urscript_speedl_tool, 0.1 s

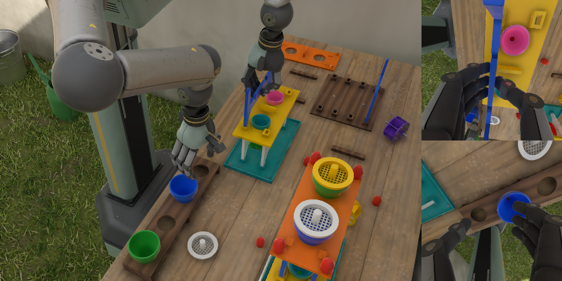R -40 801 693, 0 100 0, -72 0 -69, 63, tips 0 -41 145, 23 40 146, 0 40 147, -23 40 147. L 125 734 892, -10 99 3, 89 10 -44, 2, tips 0 11 144, 23 -8 146, 0 -8 146, -23 -8 146. Base. Camera 943, -1 72 69, 100 1 0

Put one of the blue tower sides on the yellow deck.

speedl(in_tool([0.000, 0.000, 0.000, 0.00, 0.00, 0.00]), a=5) # right
rq_move(129) # right
set_thumb([0.000, 0.000, 0.000]) # right
set_index([0.000, 0.000, 0.000]) # right
set_middle([0.000, 0.000, 0.000]) # right
set_ring([0.000, 0.000, 0.000]) # right
speedl(in_tool([-0.003, 0.004, 0.022, 0.00, 0.00, 0.00]), a=5) # left
rq_move(254) # left
set_thumb([0.000, 0.000, 0.000]) # left
set_index([0.000, 0.000, 0.000]) # left
set_middle([0.000, 0.000, 0.000]) # left
set_ring([0.000, 0.000, 0.000]) # left
set_base([0.000, 0.000, 0.00])
